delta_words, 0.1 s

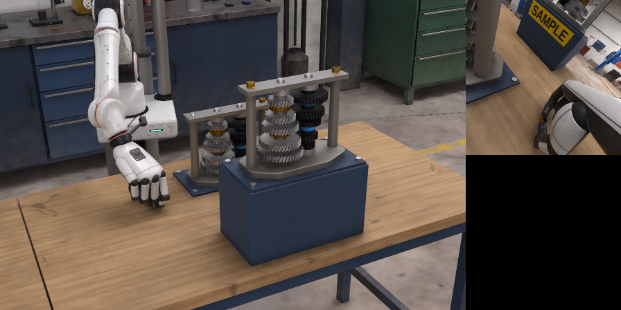R -256 876 1534, 0 100 0, 73 0 -68, 4, tips 25 48 155, 26 82 157, 9 64 92, -14 60 82, -31 58 74. Base. Camera 1676, -1 43 91, 100 2 0

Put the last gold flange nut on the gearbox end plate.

R up 8 close 4t500503498i501497498m500500500r500500500l500500500 B500500500
